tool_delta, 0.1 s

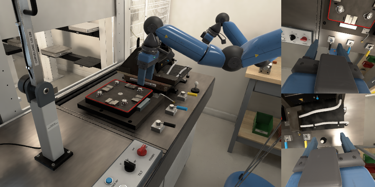R 386 399 1305, -42 89 16, 41 3 91, 78. L 34 386 824, -9 100 2, 50 3 87, 63. Camera 653, 2 49 87, 100 -4 0

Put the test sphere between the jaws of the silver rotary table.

R490489491502512497497 L492454494502503499496
